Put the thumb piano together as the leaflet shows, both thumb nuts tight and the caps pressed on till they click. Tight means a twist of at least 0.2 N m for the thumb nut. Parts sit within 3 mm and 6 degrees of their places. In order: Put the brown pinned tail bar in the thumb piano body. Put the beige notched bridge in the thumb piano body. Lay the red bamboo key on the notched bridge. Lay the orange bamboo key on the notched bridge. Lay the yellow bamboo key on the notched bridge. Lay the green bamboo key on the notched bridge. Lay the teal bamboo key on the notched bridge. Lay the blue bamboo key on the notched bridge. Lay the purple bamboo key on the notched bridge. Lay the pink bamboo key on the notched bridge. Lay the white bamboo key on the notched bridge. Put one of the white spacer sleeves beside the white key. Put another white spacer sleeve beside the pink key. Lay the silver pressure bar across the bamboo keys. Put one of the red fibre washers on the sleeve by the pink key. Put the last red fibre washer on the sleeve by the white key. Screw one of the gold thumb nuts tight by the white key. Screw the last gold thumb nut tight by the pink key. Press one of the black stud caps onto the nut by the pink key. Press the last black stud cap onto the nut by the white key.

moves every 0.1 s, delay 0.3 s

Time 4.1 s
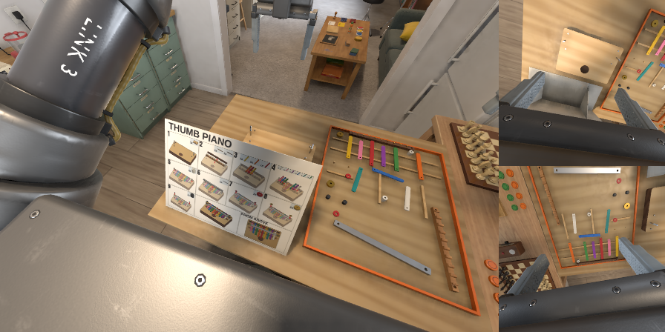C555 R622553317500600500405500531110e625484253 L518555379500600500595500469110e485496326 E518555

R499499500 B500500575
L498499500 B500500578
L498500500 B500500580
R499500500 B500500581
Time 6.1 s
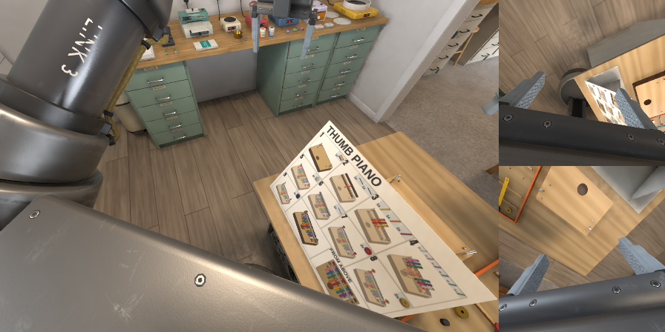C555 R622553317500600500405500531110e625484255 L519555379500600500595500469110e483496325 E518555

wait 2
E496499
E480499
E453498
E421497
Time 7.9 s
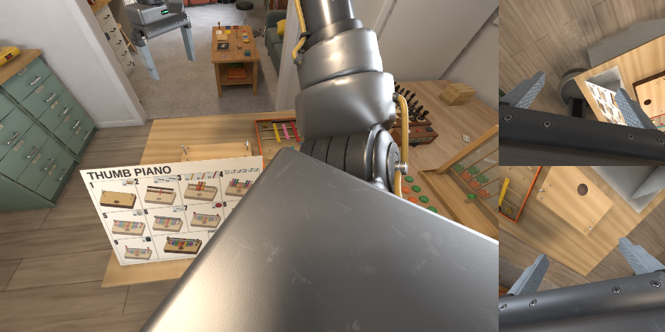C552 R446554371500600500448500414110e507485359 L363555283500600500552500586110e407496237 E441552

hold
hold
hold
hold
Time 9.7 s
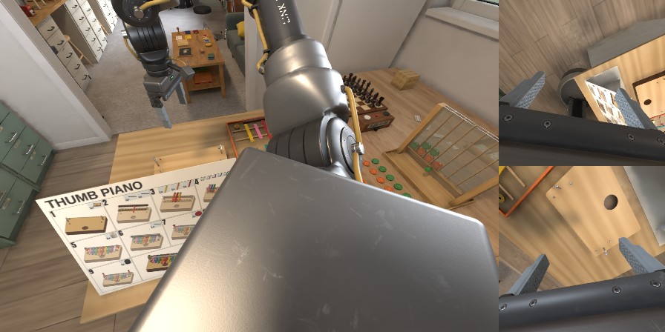C551 R444590374500600500486500401110e503504376 L358555266500600500541500591110e407496226 E434552

R511523507500494500500e509521509
R507515505e507517507
R503508502500498500500e504511504
hold
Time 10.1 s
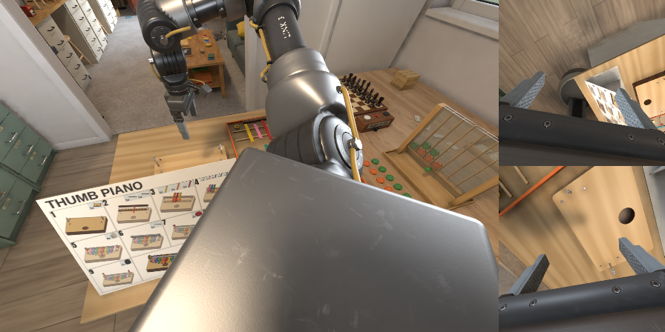C551 R450604378500600500498500400110e508515382 L358556266500600500541500591110e407497226 E434552

R500500500
hold
R502500501
R508503505500498500500
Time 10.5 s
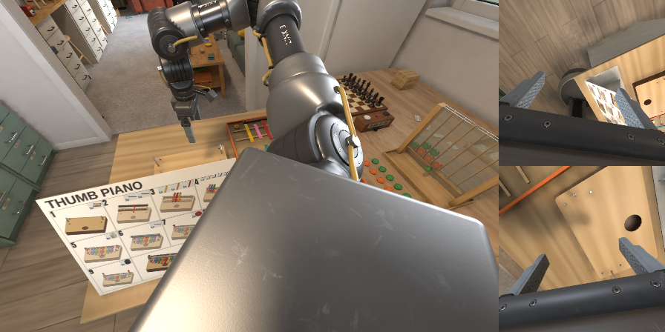C551 R452609380500600499502499400110e510520384 L358555266500600500541500591110e407497226 E434552

R515507510500496500500
R523511516500494500500
R529513520501492500500
R532515522501491500500
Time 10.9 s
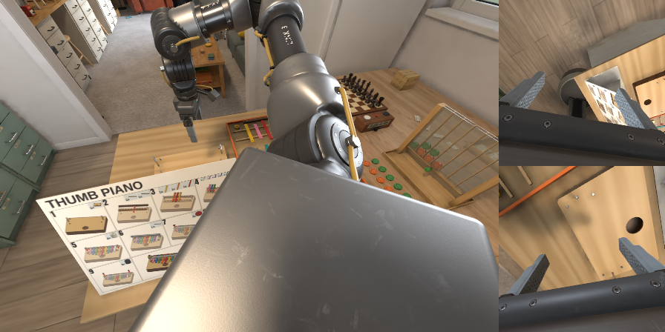C551 R454610381500600499504499400110e511521385 L358555266500600500541500591110e407497226 E434552

R532515521500491500500
R529515519500491500500
R526514517500492500500
R519510514501494500500
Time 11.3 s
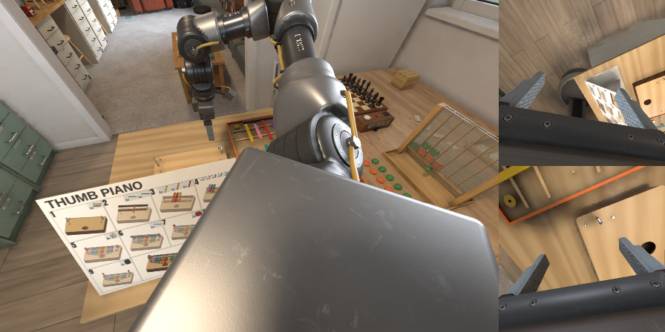C551 R466615390500600500515500401110e522527387 L358555266500600500541500591110e407497226 E434552

R512506509501496500500
R506503504
hold
hold
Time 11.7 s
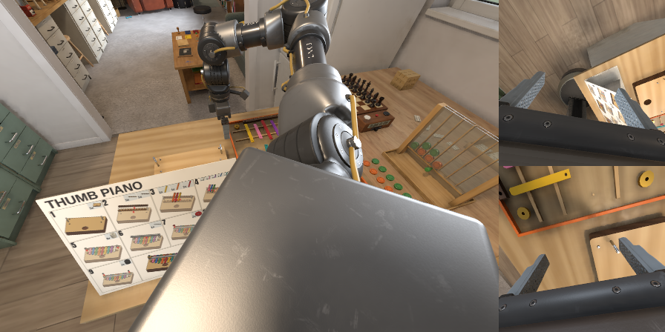C551 R476621396500600500526500403110e532533387 L358555266500600500541500591110e407497226 E434552

hold
R507501506
R514502513
R522503520
R526504524e521517498
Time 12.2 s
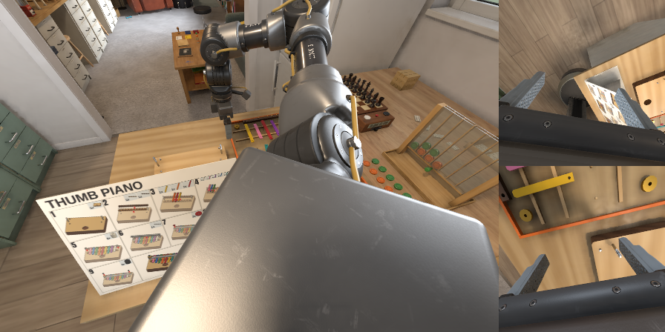C551 R477621397500600500526500404110e533534387 L358555266500600500541500591110e407497226 E434552

R529505527
R529505528
R527505528
R527505527
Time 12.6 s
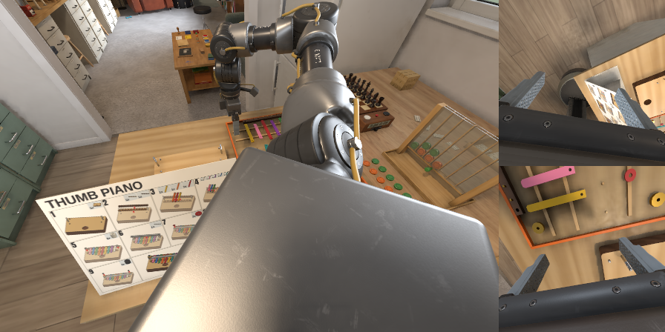C551 R485622405500600500526500404110e540538387 L358555266500600500541500591110e407496226 E434552

R525505525
R522504523500499500500
R517503517
R512502512
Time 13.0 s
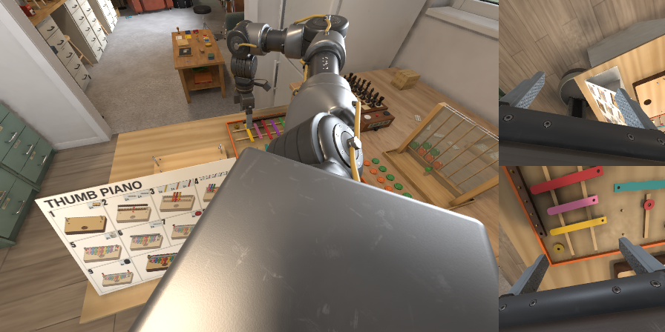C551 R497624416500600500526500404110e546543386 L358555266500600500541500591110e407496226 E434552

R506501506
hold
hold
hold
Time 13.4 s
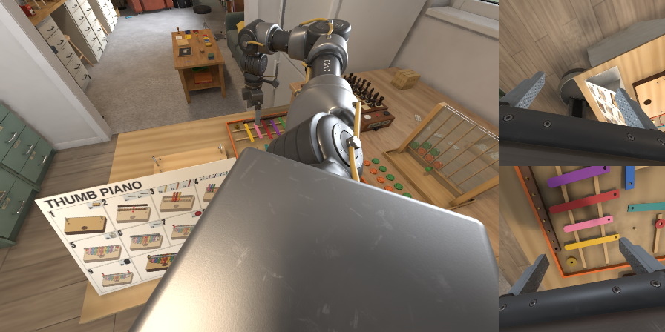C551 R504626424500600499527499404110e548545385 L358555266500600500541500591110e407496226 E434552

hold
hold
R499499500
hold
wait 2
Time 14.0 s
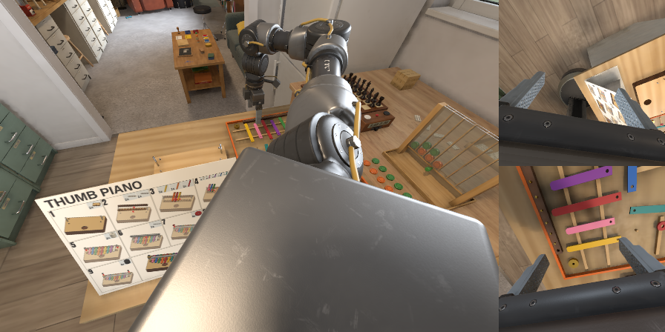C551 R505626424500600500527500404110e548545385 L358555266500600500541500591110e407496226 E434552

R507501505
R514503511
R522504517
R527505522
R529506524
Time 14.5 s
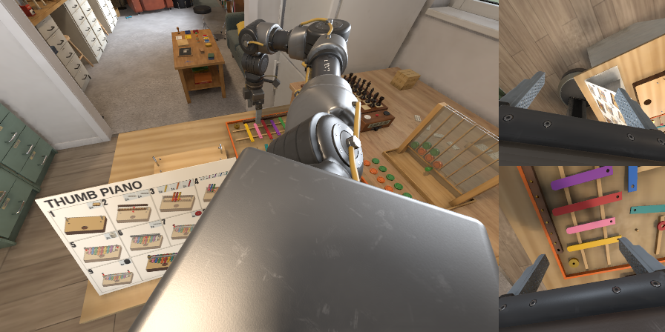C551 R505626425500600500527500404110e548545385 L358555266500600500541500591110e408496226 E434552

R529506524
R529506523
R529506523e487503504
R526505522e482504504
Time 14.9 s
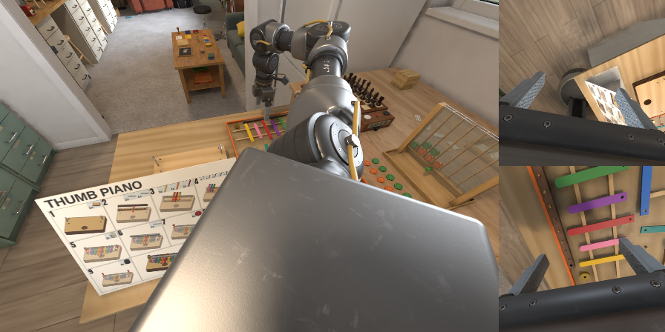C551 R516628434499600499527500404110e548546385 L358555266500600500541500591110e407496226 E434552

R523504520501501499500e478504505
R517503516e479503504
R512502510e483504503
R506500505e492503501
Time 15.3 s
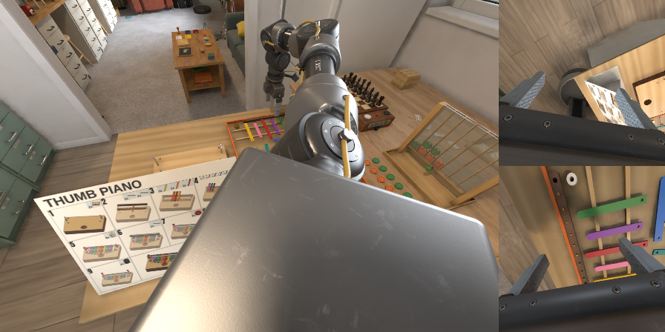C551 R527630443499600499527499404110e542546387 L358554266500600500541500591110e408496227 E434552

Re499501500
hold
hold
R499500500500496500500
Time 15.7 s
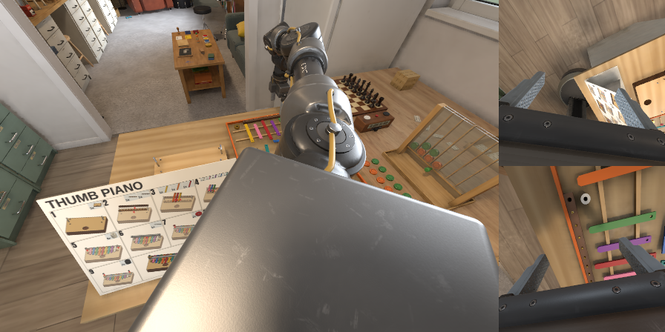C551 R533632448500600500527500404110e536548388 L358556266500600500541500591110e407497226 E434552

R497501499500491500500
R496502499500486500500
R497503499500483500500
R497503499500482500500
